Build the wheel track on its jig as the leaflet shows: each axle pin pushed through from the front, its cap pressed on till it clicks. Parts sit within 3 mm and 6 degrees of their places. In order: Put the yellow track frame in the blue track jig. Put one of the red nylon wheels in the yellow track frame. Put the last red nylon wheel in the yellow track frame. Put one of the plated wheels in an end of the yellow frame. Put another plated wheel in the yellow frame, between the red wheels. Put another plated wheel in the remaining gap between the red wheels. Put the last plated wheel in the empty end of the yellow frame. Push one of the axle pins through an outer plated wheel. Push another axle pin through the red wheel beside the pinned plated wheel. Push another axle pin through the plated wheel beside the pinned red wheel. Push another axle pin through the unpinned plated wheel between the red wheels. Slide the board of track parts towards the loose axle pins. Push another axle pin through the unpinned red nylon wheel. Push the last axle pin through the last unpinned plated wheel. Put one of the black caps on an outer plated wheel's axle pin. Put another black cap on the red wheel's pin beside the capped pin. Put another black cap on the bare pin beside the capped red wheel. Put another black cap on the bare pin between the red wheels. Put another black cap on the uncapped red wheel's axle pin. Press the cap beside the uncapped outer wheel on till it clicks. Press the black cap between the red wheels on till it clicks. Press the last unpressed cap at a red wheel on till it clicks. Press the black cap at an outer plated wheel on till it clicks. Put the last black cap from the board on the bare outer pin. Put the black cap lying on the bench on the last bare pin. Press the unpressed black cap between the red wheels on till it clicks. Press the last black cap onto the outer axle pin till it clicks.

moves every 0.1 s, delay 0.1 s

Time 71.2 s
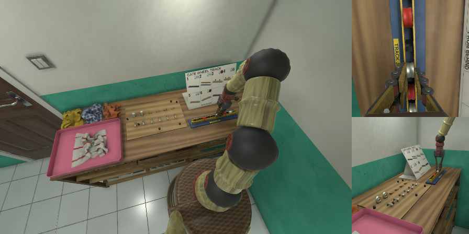C558 R583716388500600500475500597016e564563327

hold
hold
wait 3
R500498499500500500516
hold
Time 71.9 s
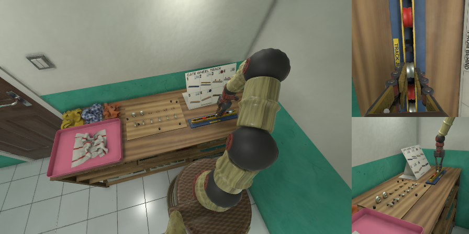C558 R582715388500600500475500597016e564563327

hold
R499498499
hold
hold
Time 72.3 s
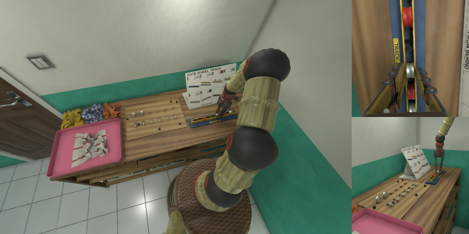C558 R582715388500600499475501597032e564563327

hold
hold
R500492499
R500485498
R499478498
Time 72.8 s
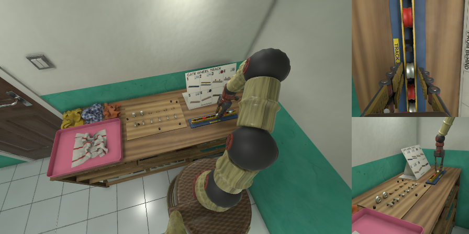C558 R583714388500600500475500597032e563561325

R496475498
R488475501
R477480501
R463487502
